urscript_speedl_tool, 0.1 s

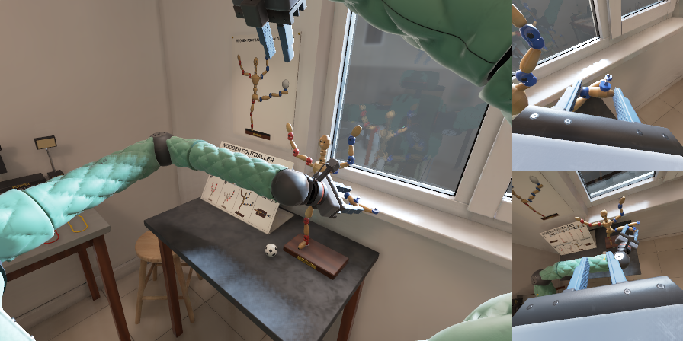R 42 -17 529, 29 77 57, 78 15 -60, 32. L 267 340 606, 87 33 35, 20 41 -89, 58. Camera 630, 1 39 92, 100 -2 0

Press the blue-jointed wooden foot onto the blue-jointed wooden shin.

speedl(in_tool([0.000, -0.001, 0.000, 0.00, 0.00, 0.00]), a=5) # right
rq_move(181) # right
speedl(in_tool([0.085, 0.052, 0.054, 0.38, 0.01, -0.62]), a=5) # left
rq_move(143) # left
